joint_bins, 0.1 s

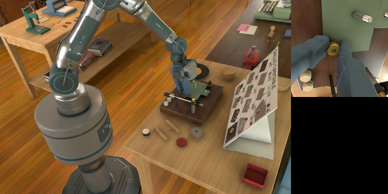R joints -25 33 110 -23 32 168, 548 181 70, 20 -14 -97, 80 -55 24, 19. Torso joints 138. Base. Camera 662 -810 876, -24 73 -63, 97 23 -10

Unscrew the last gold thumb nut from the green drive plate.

129 126 131 129 122 108 39 128 128 128 128
